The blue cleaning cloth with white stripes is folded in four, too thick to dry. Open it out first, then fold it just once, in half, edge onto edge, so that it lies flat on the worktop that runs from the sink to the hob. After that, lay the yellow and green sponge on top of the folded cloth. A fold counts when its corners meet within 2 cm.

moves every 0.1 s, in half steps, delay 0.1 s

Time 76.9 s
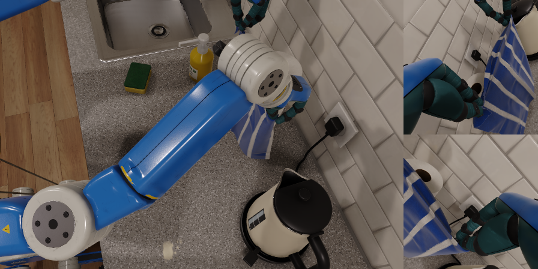C562 R545631333500600500592500538000t515543625i526549625m502549626e461616278 L531625388500600500413500549000t514460625i521450626m507450626e435608399

hold
hold
hold
R495512497 L493512504
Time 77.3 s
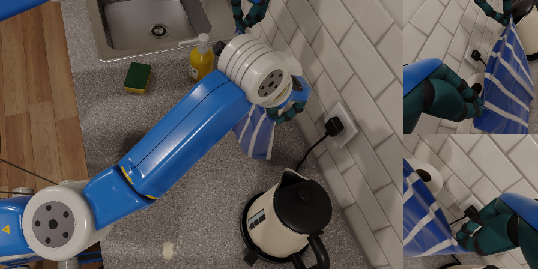C562 R545631333500600500592500538000t515543625i526549625m502549626e461616278 L531625388500600500413500549000t514460625i521450626m507450626e435608399

R493528496 L491526504
R491546494 L487542503
R491554494 L485550500500502500500
R486552492 L480550499
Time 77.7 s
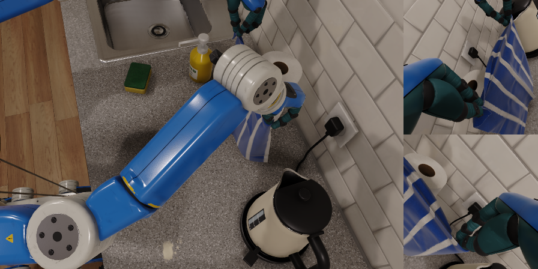C562 R544639333500600500592500538000t515543625i526550625m502549626e463621273 L529633388500600500413500549000t514460625i521450626m507450626e434616409

R478542490 L472540497
R462530486 L456528493500502500500e478536558
R447524482e498536446 L439522488e470532567
R433520478 L425520484500502500500e463534569
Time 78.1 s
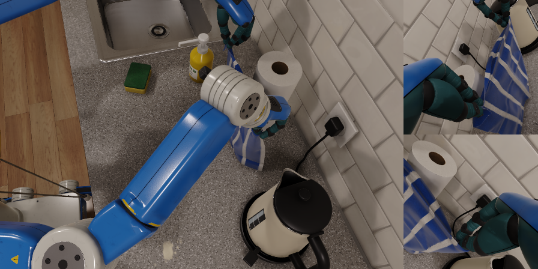C562 R538646332500600500592500538000t515543625i526549625m502549626e463627264 L523639386500600500414500550000t514460625i521450626m507450626e430624422

R428522477 L418524482500504500500e459532568
R426532476 L416534480
R428542477 L416544480499506502500
R422560475 L412566479499510502500
